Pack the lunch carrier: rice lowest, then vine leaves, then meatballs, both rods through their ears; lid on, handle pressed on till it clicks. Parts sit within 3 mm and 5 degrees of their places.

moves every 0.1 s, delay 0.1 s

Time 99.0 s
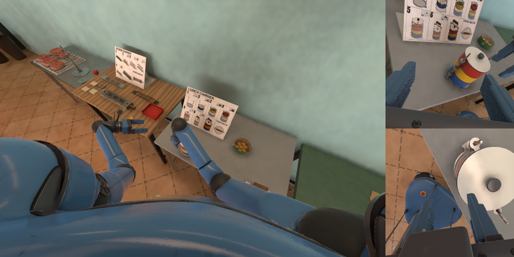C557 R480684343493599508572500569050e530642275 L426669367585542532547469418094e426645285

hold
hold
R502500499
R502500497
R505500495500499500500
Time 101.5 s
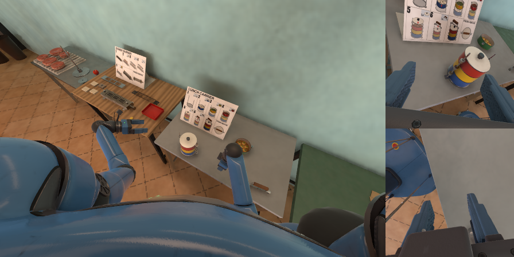C557 R547697310496600502553500585050e556653231 L426669366585543532547469418094e425645284

R544509483500496499500
R545508483500496498500
R545508483500496498500
R544509483499496498500
R543509484499497498500
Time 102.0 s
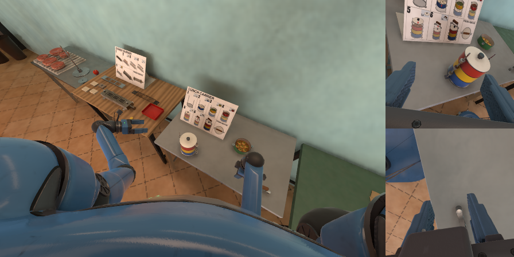C557 R573702300497600501546500589050e549652224 L426669366584543532547469418094e425645284

R540508485500497498500
R538507485500497498500
R535507486499497499500
R532508488499498499500
R528508490500498499500
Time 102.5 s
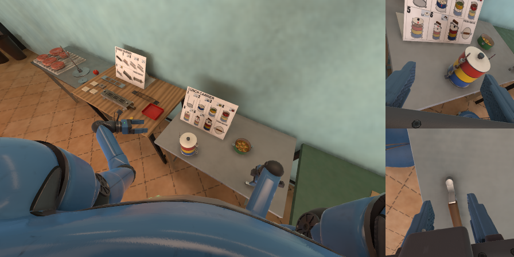C557 R592706292498600501541500591050e546652227 L426669366584543532547469418094e425645284

R524507490
R521507492
R517507493499500499500
R513505495
R510504496
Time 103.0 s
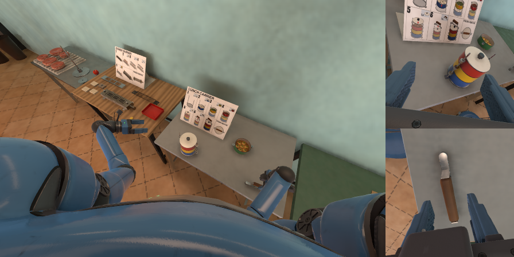C557 R605710287499600500539500592050e547653231 L426669366584543532547469418094e425645284

R507503497500500499500
R504502499
hold
hold
hold
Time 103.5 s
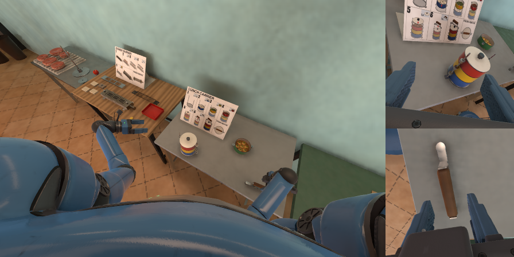C557 R608712286500600500539500592050e548653233 L426669366584543532547469418094e425645284

hold
R500501499
R500502499
R499504500
R499507500
R499510499
R500511499
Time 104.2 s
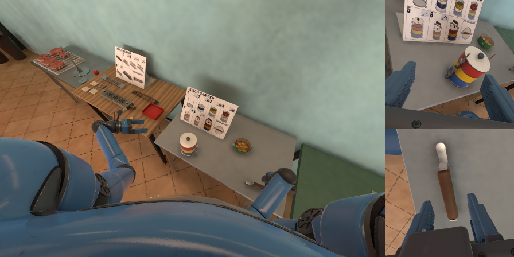C557 R608714285500600500539500592050e548653232 L426669366584543532547469418094e425645284

R500512499
R500513500
R500512500
R500511500
R500510500
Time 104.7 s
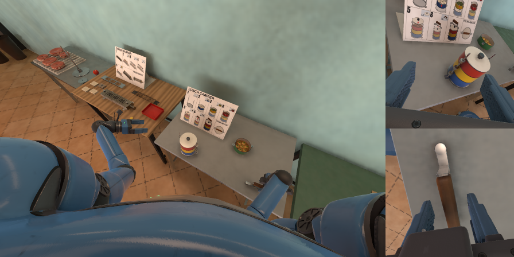C557 R607720285500600500539500592050e548653233 L426669366584543532547469418094e425645284

R500508500
R500505500
R500502500
hold
R499500499
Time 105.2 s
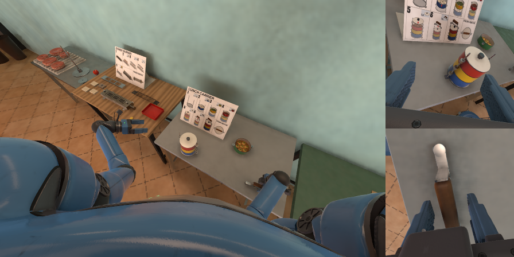C557 R607724285500600500539500592050e548653233 L426669366584543532547469418094e425645284

hold
R500500500
R501500500500500500460
R500500500500500500460
R500500500500500500460
hold
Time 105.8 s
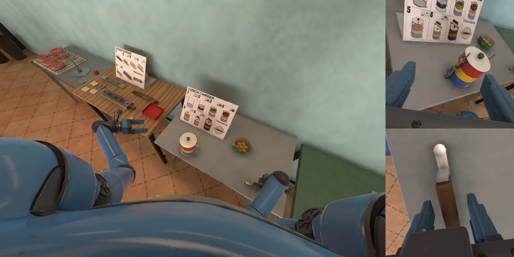C557 R607724285500600500539500592042e548653233 L426669366584543532547469418094e425645284

R500500500500500500465
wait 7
R499500500
hold
hold
hold
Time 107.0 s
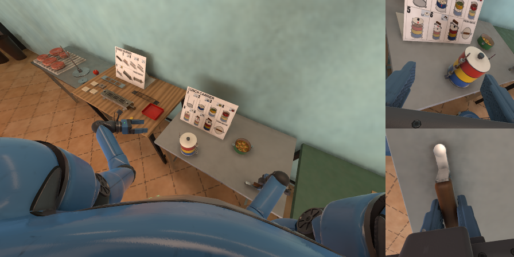C557 R607724285500600500539500592024e548653233 L426669366584543532547469418094e425645284

R500500500500500500515
R500500500500500500505
hold
hold
hold
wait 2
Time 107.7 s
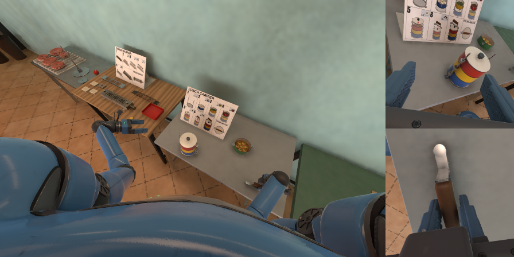C557 R607724285500600500539500592029e548653233 L426669366584543532547469418094e425645284

hold
R501498500
R501496499
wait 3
R500500500500500500471
hold
hold
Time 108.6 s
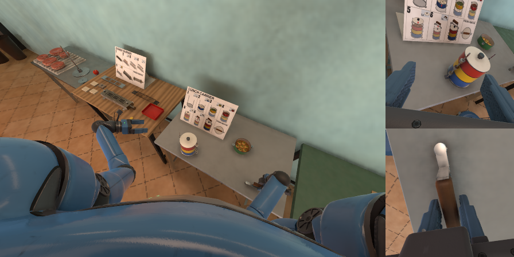C557 R607723285500600500539500592029e548653233 L426669366584543532547469418094e425645284

hold
hold
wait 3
R500498500
R500496500
R500494500
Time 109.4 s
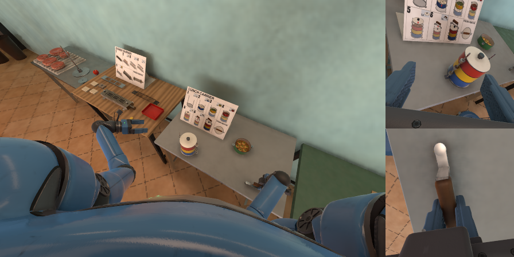C557 R607723285500600500539500592019e548653233 L426669366584543532547469418094e425645284

R500492500
R500488499
R500484499
R500481500
R499480501
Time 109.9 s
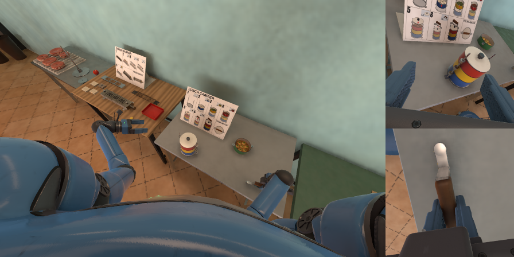C557 R607716285500600500539500592019e547653232 L426669366584543532547469418094e425645284

R495479504
R490479509
R485483515500501500500
R480487520
R476489524500501501500
